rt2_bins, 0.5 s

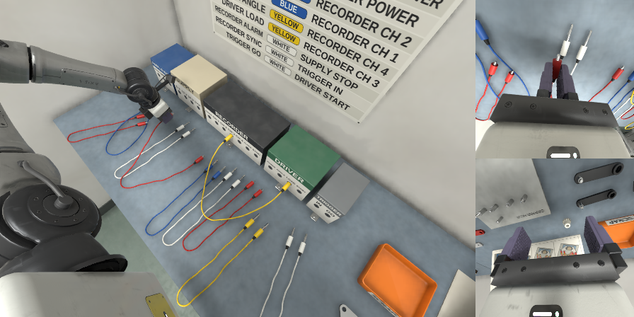R 356 -446 957, 0 0 -100, 0 100 0, 94. L 319 596 904, 21 1 -98, 9 -100 1, 12. Base. Head 50 62. Camera 201 49 1508, 30 36 -88, 77 -64 0

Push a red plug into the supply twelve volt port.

0 128 128 128 128 128 128 0 138 167 111 128 128 128 254 128 128 128 128 128
